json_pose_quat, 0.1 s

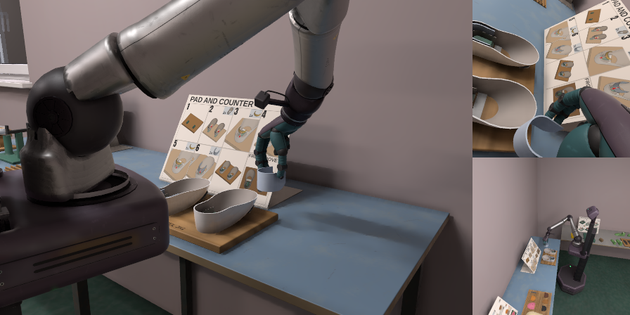R 510 104 915, -1 -1 -100, 16 99 -1, 50, tips 15 14 124, 23 79 126, 6 79 125, -10 41 58, -22 42 52. Base. Camera -88 -525 1160, 60 76 -24, 79 -62 0
{"arm": {"position": [0.510, 0.104, 0.915], "rotation": [0.004, -0.078, -0.997, 0.004], "gripper": 0.050, "thumb": [0.015, 0.014, 0.124], "index": [0.023, 0.079, 0.126], "middle": [0.006, 0.079, 0.125], "ring": [-0.010, 0.041, 0.058], "little": [-0.022, 0.042, 0.052]}, "base": [0.000, 0.000, 0.000]}

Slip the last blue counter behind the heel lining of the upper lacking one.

{"arm": {"position": [0.425, 0.127, 0.918], "rotation": [0.010, 0.022, -1.000, 0.005], "gripper": 0.035, "thumb": [0.015, 0.021, 0.124], "index": [0.023, 0.074, 0.125], "middle": [0.006, 0.076, 0.124], "ring": [-0.010, 0.042, 0.058], "little": [-0.021, 0.041, 0.053]}}
